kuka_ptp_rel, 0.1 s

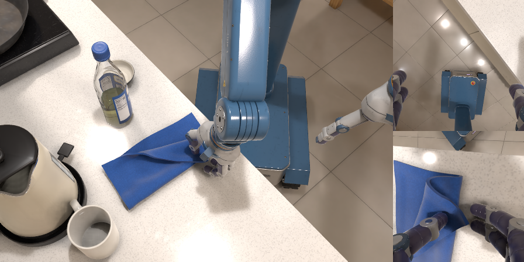R joints 125 -11 72 -6 -63 -42, 599 -193 27, -17 -23 -96, 56 78 -29, 29, tips 0 -23 146, 12 23 147, -12 23 147. L joints 142 -17 68 14 -72 97, 619 87 188, 0 0 -100, 1 -100 0, 126, tips 0 75 145, 12 -74 147, -12 -74 147. Torso joints 727. Camera 967 -190 765, -50 -3 -86, -9 100 2

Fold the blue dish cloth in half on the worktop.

R: PTP_REL {A1 0.20, A2 0.17, A3 0.39, A4 -0.11, A5 0.21, A6 -0.07}
R: GRIP(20.1)
R: SET_thumb({thumb_x 0.0, thumb_y 3.8, thumb_z 0.0})
R: SET_index({index_x 0.0, index_y -2.8, index_z 0.0})
R: SET_middle({middle_x 0.0, middle_y -2.9, middle_z 0.0})
